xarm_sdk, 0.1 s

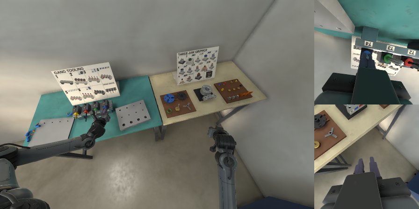R 530 -295 983, 60 -11 -79, -4 -99 11, 20. L 479 501 957, 81 41 -42, -46 89 -2, 5. Base. Head 15 60. Camera 224 17 1675, 49 13 -86, 26 -97 0
right.set_servo_cartesian([529.7, -294.9, 983.0, 172.1, -37.2, 2.6])
right.set_gripper_position(184)
left.set_servo_cartesian([479.1, 501.5, 957.2, -177.0, 65.3, -149.8])
left.set_gripper_position(42)
base.move(0.0, 0.0, 0.0)
head.move(14.9, 59.5)

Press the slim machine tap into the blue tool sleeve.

right.set_servo_cartesian([531.4, -294.1, 983.8, 172.1, -37.3, 2.5])
left.set_servo_cartesian([485.3, 501.1, 961.1, -176.6, 65.9, -150.1])
left.set_gripper_position(0)
base.move(-0.1, -0.1, 0.0)
